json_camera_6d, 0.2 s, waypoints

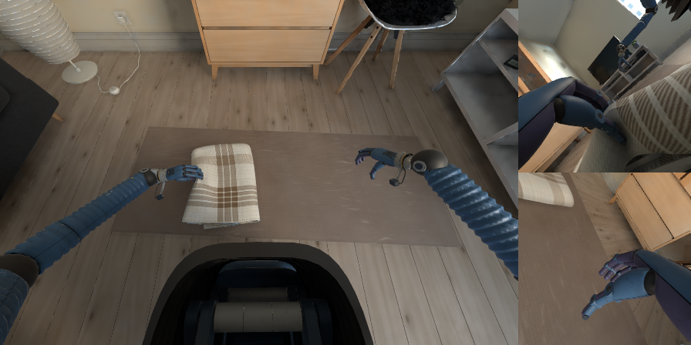R 472 -14 801, 0 41 91, -51 -78 36, 71, tips 15 -2 142, 23 84 142, 6 84 142, -10 85 137. L -295 25 911, 75 14 65, -64 42 64, 29, tips 15 0 143, 22 -44 141, 6 -44 142, -11 -43 138. Camera 982, 0 -42 -91
{"right": {"position": [0.472, -0.014, 0.801], "rotation": [-0.862, 0.460, -0.211, -0.506, -0.785, 0.357], "gripper": 0.071, "thumb": [0.015, -0.002, 0.142], "index": [0.023, 0.084, 0.142], "middle": [0.006, 0.084, 0.142], "ring": [-0.010, 0.085, 0.137]}, "left": {"position": [-0.295, 0.025, 0.911], "rotation": [0.182, 0.895, -0.408, -0.637, 0.423, 0.644], "gripper": 0.029, "thumb": [0.015, 0.000, 0.143], "index": [0.022, -0.044, 0.141], "middle": [0.006, -0.044, 0.142], "ring": [-0.011, -0.043, 0.138]}}

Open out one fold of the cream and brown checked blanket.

{"right": {"position": [0.472, -0.014, 0.801], "rotation": [-0.863, 0.460, -0.211, -0.506, -0.785, 0.358], "gripper": 0.071, "thumb": [0.015, -0.002, 0.142], "index": [0.023, 0.084, 0.142], "middle": [0.006, 0.083, 0.142], "ring": [-0.010, 0.084, 0.137]}, "left": {"position": [-0.295, 0.025, 0.911], "rotation": [0.183, 0.894, -0.409, -0.637, 0.424, 0.644], "gripper": 0.011, "thumb": [0.016, -0.035, 0.146], "index": [0.018, -0.028, 0.132], "middle": [0.005, -0.033, 0.136], "ring": [-0.010, -0.042, 0.138]}}
